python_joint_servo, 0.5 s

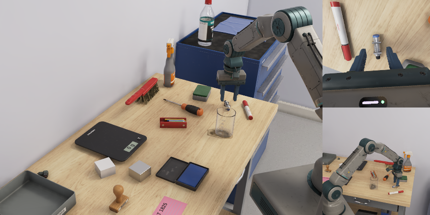R joints -11 46 -6 83 5 51 15, 648 76 49, 0 -1 -100, 19 98 -1, 44. Torso joints 555. Camera -600 745 821, 82 -25 -51, -27 -96 2
arm.servo_j([-0.198, 0.801, -0.104, 1.454, 0.089, 0.896, 0.265])
arm.gripper.move(0.044)
torso.move(0.555)

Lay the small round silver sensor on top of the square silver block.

arm.servo_j([-0.188, 0.851, -0.089, 1.469, 0.100, 0.828, 0.248])
